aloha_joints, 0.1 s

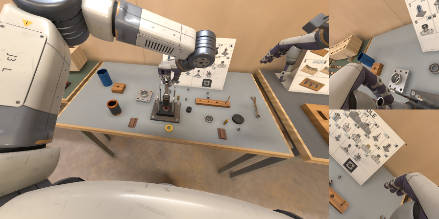R joints 67 57 -31 101 68 -96 19, 570 -346 293, 0 0 -100, 99 17 0, 96, tips 15 -12 123, 21 106 124, 4 106 125, -13 107 122, -28 104 102. L joints 117 7 -112 95 86 -101 123, 534 46 213, -3 16 -99, -71 -70 -9, 4, tips 13 -37 123, 23 -49 124, 5 -63 126, -10 -43 56, -22 -42 50. Torso joints 606. Camera 125 10 550, 61 8 -79, 13 -99 0
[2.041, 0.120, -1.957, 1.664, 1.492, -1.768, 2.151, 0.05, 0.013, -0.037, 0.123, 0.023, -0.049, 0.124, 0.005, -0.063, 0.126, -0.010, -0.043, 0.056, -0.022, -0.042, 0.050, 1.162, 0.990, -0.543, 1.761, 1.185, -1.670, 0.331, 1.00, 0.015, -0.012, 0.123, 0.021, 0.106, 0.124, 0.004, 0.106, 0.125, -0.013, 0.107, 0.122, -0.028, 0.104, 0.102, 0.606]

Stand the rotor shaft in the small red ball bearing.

[2.042, 0.114, -1.953, 1.657, 1.495, -1.773, 2.150, 0.00, 0.014, -0.062, 0.112, 0.023, -0.051, 0.124, 0.005, -0.032, 0.107, -0.010, -0.043, 0.055, -0.021, -0.042, 0.050, 1.161, 0.991, -0.542, 1.764, 1.186, -1.670, 0.332, 1.00, 0.015, -0.012, 0.123, 0.021, 0.106, 0.124, 0.004, 0.106, 0.125, -0.013, 0.107, 0.122, -0.028, 0.104, 0.102, 0.606]
